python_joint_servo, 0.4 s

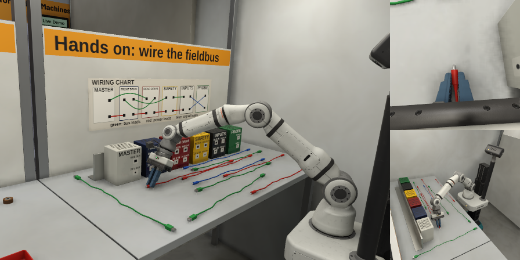R joints -20 47 69 31 55 -80, 699 338 15, 6 47 -88, 99 -10 1, 11. Torso joints 382. Base. Camera -142 1169 510, 59 -78 -21, -79 -61 6
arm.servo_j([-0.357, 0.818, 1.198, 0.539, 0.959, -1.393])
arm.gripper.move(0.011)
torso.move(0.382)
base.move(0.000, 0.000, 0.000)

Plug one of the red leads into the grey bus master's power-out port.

arm.servo_j([-0.410, 0.683, 1.324, 0.506, 0.886, -1.210])
arm.gripper.move(0.000)
